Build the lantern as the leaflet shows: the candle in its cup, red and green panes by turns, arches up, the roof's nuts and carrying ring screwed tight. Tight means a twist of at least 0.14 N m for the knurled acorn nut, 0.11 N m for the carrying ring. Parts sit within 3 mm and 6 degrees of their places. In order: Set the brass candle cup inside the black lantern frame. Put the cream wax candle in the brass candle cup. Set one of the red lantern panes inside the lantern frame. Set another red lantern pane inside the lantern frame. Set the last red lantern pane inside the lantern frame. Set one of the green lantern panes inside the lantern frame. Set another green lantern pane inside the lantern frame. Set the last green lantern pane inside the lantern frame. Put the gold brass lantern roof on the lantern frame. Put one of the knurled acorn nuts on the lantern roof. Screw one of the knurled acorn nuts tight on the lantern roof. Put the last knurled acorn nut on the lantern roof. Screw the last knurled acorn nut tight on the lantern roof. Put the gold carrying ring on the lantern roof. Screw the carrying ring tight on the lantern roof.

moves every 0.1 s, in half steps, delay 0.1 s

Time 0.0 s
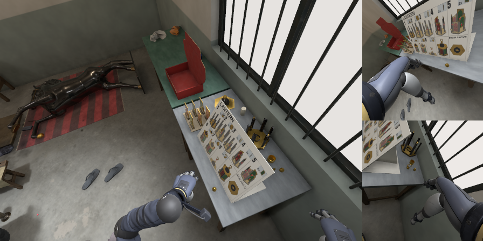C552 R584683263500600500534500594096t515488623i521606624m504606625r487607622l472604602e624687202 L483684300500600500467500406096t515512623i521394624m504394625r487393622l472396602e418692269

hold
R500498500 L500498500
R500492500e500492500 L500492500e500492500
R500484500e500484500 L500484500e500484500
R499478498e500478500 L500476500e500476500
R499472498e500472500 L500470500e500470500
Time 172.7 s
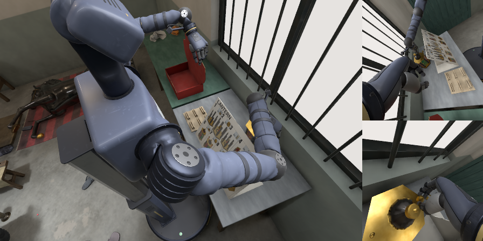C552 R581697368501600500575500434013t514532624i524560625m505560624r490541557l479541552e548639306 L502639451504600494448507585007t516469625i516438626m507456574r490460566l479461560e413595466

R501498498499490502500t500499500i500501500m500501500r500499501l500499501
R501498498500488500500t500498500i500502500m500502500
R502500501500480500500t500497500i500503500m500504500
R500500500500450500500i500504500m500504500
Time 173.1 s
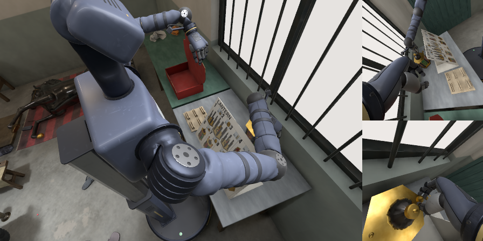C552 R582697368500600500578500437017t515529624i524562625m505561625r490541558l478541552e548639305 L502639450504600494448507585007t516469625i516438626m507456574r490460566l479461560e413595466

R500500500500422500500
R499500497502408501500i500503500m500502500r500500502l501500502e528474418
R499500497502406501500t500499500m500502500r500500504l500500502
R499500497500406500500l501499505
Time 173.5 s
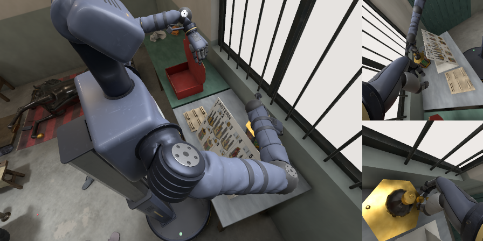C552 R582697368500600500598500481023t515528624i524566625m506565625r490540558l478540553e552636293 L502639450504600494448507585007t516469625i516438626m507456574r490460566l479461559e413595466

R498500499500404500500t500505500i499495500m501496501r500500506l501499506e518462424
R499500502501404503500m501496501
R500500500501406503500i500495500m501496500l500500502
R500500500501406503500t500499500i500494500m500494500e515450463
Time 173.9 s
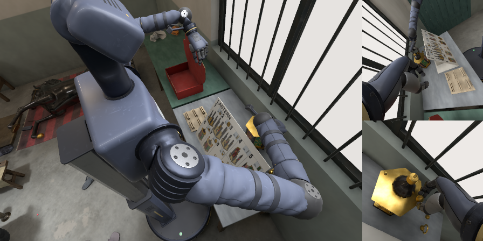C552 R582697368500600499587500549018t515530624i524563626m506563626r490540565l479539559e556628277 L502639450504600494448507585007t516469625i516438626m507456574r490460566l479461560e413595466

R500500500502414501500t500501500i500499500m500499500e521438483
R502498501504448502500t501507498i499496498m500497498r500500499l500500499
R500500500502488501500t501514496i499494497m500495497r500500497l500500497
R498500499500528500500t501515496l501500497e497508501
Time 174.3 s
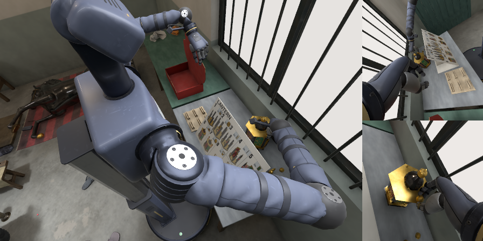C552 R582697368500600499547500588016t515530625i524562626m506561625r490540565l479539559e559618273 L502639450504600494448507585007t516469625i516438626m507456574r490460566l479461560e413595466

R498498499500554500500t501511497i499495499m500496499r500500497
R500498500502570501500t501511497i499494498m499495498r500500497l501501498
R502500501500584500500t502511496i498493498m499494497l500500498e488542534
R501500503500596500500t502513496i498492498m499493497r500500497l500500498
